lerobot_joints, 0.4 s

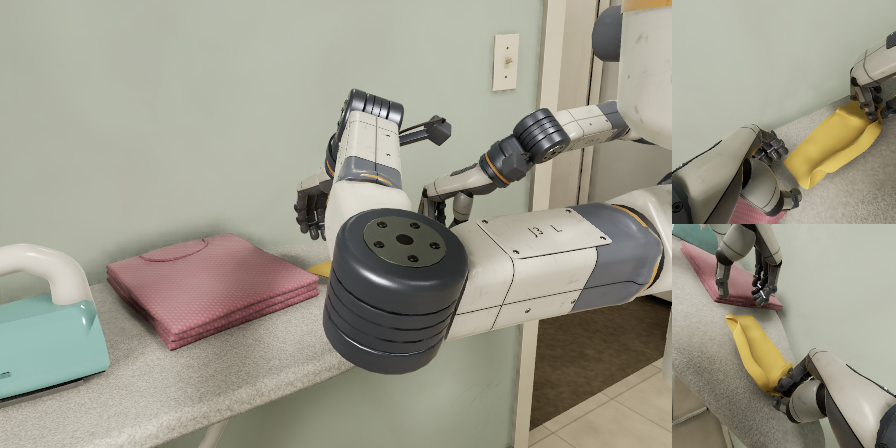R joints 97 17 -90 109 -128 65 -113, 439 113 898, 17 12 -98, 79 57 21, 1, tips 15 37 125, 22 53 126, 4 52 126, -13 47 121, -27 49 110. L joints -33 92 52 122 81 -64 32, 429 291 944, 14 -4 -99, -98 11 -15, 50, tips 15 -14 124, 21 -79 125, 4 -79 125, -13 -80 122, -27 -82 109. Torso joints 434. Camera -158 628 1196, 83 -46 -32, -50 -86 -5
{"right_j1.pos": 97.0, "right_j2.pos": 16.8, "right_j3.pos": -90.4, "right_j4.pos": 109.2, "right_j5.pos": -127.6, "right_j6.pos": 64.9, "right_j7.pos": -112.7, "right_grip.pos": 1, "right_thumb_x.pos": 15.0, "right_thumb_y.pos": 36.7, "right_thumb_z.pos": 124.9, "right_index_x.pos": 21.5, "right_index_y.pos": 52.8, "right_index_z.pos": 126.4, "right_middle_x.pos": 4.2, "right_middle_y.pos": 51.8, "right_middle_z.pos": 126.3, "right_ring_x.pos": -12.9, "right_ring_y.pos": 46.8, "right_ring_z.pos": 121.1, "right_little_x.pos": -27.2, "right_little_y.pos": 49.0, "right_little_z.pos": 109.6, "left_j1.pos": -32.8, "left_j2.pos": 92.5, "left_j3.pos": 51.7, "left_j4.pos": 122.1, "left_j5.pos": 80.8, "left_j6.pos": -64.3, "left_j7.pos": 31.5, "left_grip.pos": 52, "left_thumb_x.pos": 15.1, "left_thumb_y.pos": -14.4, "left_thumb_z.pos": 124.2, "left_index_x.pos": 21.1, "left_index_y.pos": -79.4, "left_index_z.pos": 125.2, "left_middle_x.pos": 4.4, "left_middle_y.pos": -79.1, "left_middle_z.pos": 125.0, "left_ring_x.pos": -12.7, "left_ring_y.pos": -80.2, "left_ring_z.pos": 121.6, "left_little_x.pos": -27.2, "left_little_y.pos": -81.6, "left_little_z.pos": 109.4, "t1.pos": 434.3}

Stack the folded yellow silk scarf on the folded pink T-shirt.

{"right_j1.pos": 97.6, "right_j2.pos": 15.8, "right_j3.pos": -90.5, "right_j4.pos": 109.7, "right_j5.pos": -128.0, "right_j6.pos": 68.6, "right_j7.pos": -109.1, "right_grip.pos": 0, "right_thumb_x.pos": 17.1, "right_thumb_y.pos": 57.6, "right_thumb_z.pos": 117.2, "right_index_x.pos": 19.7, "right_index_y.pos": 37.9, "right_index_z.pos": 120.4, "right_middle_x.pos": 4.5, "right_middle_y.pos": 44.7, "right_middle_z.pos": 123.0, "right_ring_x.pos": -12.9, "right_ring_y.pos": 46.7, "right_ring_z.pos": 121.2, "right_little_x.pos": -27.1, "right_little_y.pos": 49.0, "right_little_z.pos": 109.6, "left_j1.pos": -32.8, "left_j2.pos": 92.5, "left_j3.pos": 51.7, "left_j4.pos": 122.0, "left_j5.pos": 80.8, "left_j6.pos": -64.3, "left_j7.pos": 31.5, "left_grip.pos": 52, "left_thumb_x.pos": 14.4, "left_thumb_y.pos": -14.6, "left_thumb_z.pos": 124.2, "left_index_x.pos": 21.1, "left_index_y.pos": -78.7, "left_index_z.pos": 125.3, "left_middle_x.pos": 4.3, "left_middle_y.pos": -79.1, "left_middle_z.pos": 124.6, "left_ring_x.pos": -12.7, "left_ring_y.pos": -80.6, "left_ring_z.pos": 121.6, "left_little_x.pos": -27.2, "left_little_y.pos": -81.7, "left_little_z.pos": 109.4, "t1.pos": 434.2}
